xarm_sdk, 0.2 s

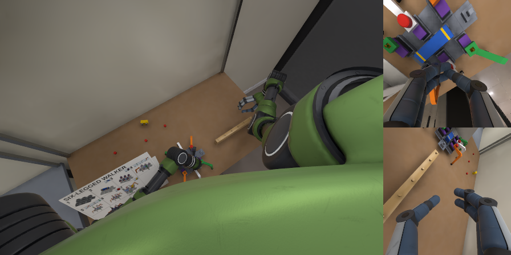R 425 -456 184, 1 81 -59, 44 53 73, 27, tips 0 -22 146, 12 21 147, -12 22 147. L 207 -65 101, 0 -1 -100, -50 -87 0, 0, tips 0 2 142, 12 -2 145, -12 -3 145. Base. Camera 86 -18 1006, 36 -12 -93, -32 -95 0
right.set_servo_cartesian([425.4, -456.1, 183.8, 129.2, -20.4, 163.2])
right.set_gripper_position(182)
right.move_thumb(0.0, -22.5, 145.6)
right.move_index(11.5, 21.5, 147.2)
right.move_middle(-11.5, 21.6, 147.1)
left.set_servo_cartesian([206.7, -65.4, 101.3, 179.8, -0.2, -30.0])
left.set_gripper_position(0)
left.move_thumb(0.0, 2.1, 142.2)
left.move_index(11.5, -1.6, 144.5)
left.move_middle(-11.5, -2.7, 145.0)
base.move(0.0, 0.0, 0.0)

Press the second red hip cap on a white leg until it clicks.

right.set_servo_cartesian([425.8, -456.8, 183.6, 129.1, -20.5, 163.3])
right.set_gripper_position(183)
right.move_thumb(0.0, -22.0, 145.1)
right.move_index(11.5, 21.6, 147.1)
right.move_middle(-11.5, 21.7, 147.0)
left.set_servo_cartesian([205.8, -64.7, 88.6, 180.0, 0.0, -30.1])
left.move_thumb(0.0, -12.5, 134.7)
left.move_index(11.5, 10.2, 139.1)
left.move_middle(-11.5, 11.5, 138.6)
base.move(0.1, 0.0, 0.0)
